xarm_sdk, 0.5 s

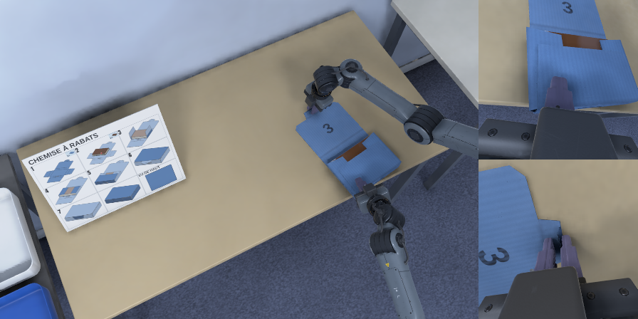R 581 -589 16, 7 -7 -100, 67 -73 10, 12. L 416 -300 55, 29 -75 -59, -87 -47 17, 0. Base. Camera 731 349 1520, 5 -42 -90, -99 -12 0
right.set_servo_cartesian([580.7, -589.4, 15.6, 174.3, 0.0, 42.7])
right.set_gripper_position(113)
left.set_servo_cartesian([416.3, -299.8, 55.2, 163.9, -52.0, -48.9])
left.set_gripper_position(0)
base.move(0.0, 0.0, 0.0)

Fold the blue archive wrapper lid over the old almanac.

right.set_servo_cartesian([576.1, -584.1, 8.1, 177.2, -0.1, 43.0])
right.set_gripper_position(411)
left.set_servo_cartesian([413.3, -297.0, 48.3, 164.2, -51.4, -49.1])
